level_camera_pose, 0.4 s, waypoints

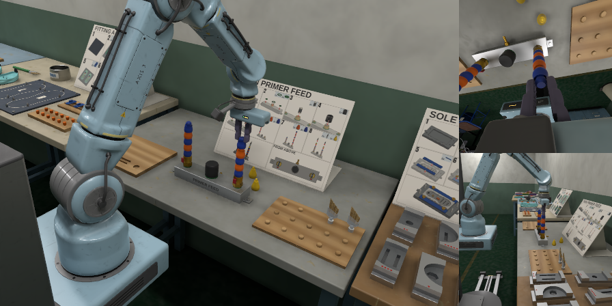R 61 460 965, 0 100 0, 84 0 -55, 17. Base. Camera 662, 3 47 88, 100 -7 0
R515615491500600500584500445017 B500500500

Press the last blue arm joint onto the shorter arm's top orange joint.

R515615491500600500584500446008
